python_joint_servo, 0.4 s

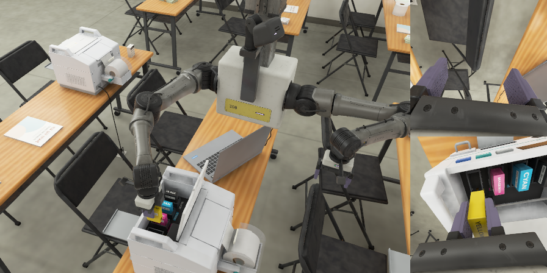R joints 97 15 -103 51 -77 86 -61, 690 -144 1052, -1 0 -100, -99 -10 1, 24. L joints -8 98 17 133 102 -91 45, 332 398 1103, 0 0 -100, 0 -100 0, 94. Torso joints 349. Base. Camera 1281 293 2009, -70 -29 -65, -40 92 2
right.servo_j([1.692, 0.267, -1.801, 0.895, -1.348, 1.504, -1.065])
right.gripper.move(0.024)
left.servo_j([-0.144, 1.716, 0.297, 2.314, 1.778, -1.585, 0.777])
left.gripper.move(0.094)
torso.move(0.349)
base.move(0.000, 0.000, 0.000)

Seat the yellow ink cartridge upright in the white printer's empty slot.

right.servo_j([1.657, 0.230, -1.806, 0.815, -1.363, 1.482, -1.106])
right.gripper.move(0.000)
left.servo_j([-0.143, 1.715, 0.297, 2.313, 1.779, -1.586, 0.776])
